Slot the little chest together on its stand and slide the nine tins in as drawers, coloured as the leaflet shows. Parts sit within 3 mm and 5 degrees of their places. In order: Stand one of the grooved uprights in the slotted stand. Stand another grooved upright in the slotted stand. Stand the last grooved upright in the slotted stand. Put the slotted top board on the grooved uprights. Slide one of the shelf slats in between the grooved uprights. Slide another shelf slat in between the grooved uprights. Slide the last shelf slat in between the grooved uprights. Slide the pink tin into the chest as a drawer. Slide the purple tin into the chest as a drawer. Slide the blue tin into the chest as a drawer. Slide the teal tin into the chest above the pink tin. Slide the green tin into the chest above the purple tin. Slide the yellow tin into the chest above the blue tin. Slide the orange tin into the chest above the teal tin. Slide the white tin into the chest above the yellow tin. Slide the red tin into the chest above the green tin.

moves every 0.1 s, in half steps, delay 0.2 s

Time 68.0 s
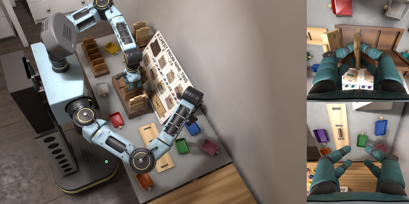C560 R556779384500600500592500540029t519478631i519522631m481522631r481478631e510750329 L497794442500600498454502589005t519510630i519488630m481489630r481511630e460732510

L497504506
L498508504500504498500
L498514502500502498500
L496516502
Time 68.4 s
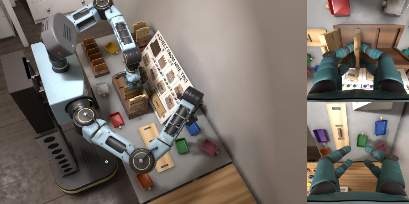C560 R556779384500600500592500540029t519478631i519522631m481522631r481478631e510750328 L497794442501600499459502591005t519510630i519488630m481489630r481511630e460732510

L496516502
L498512502
L498508502
hold
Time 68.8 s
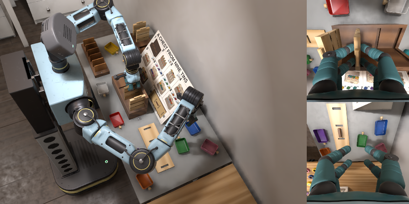C560 R556779384500600500592500540029t519478631i519522631m481522631r481478631e510750329 L497797443502600499460502592005t519510630i519488630m481489630r481511630e460733511

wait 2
Lt500489496i500519491m500519491r500482491
Lt500501500i500501500m500500501r500501500
Lt500502500i500498500m500498500r500502500
Lt500504500i500496500m500496500r500504500
Lt500507500i500493500m500493499r500507500
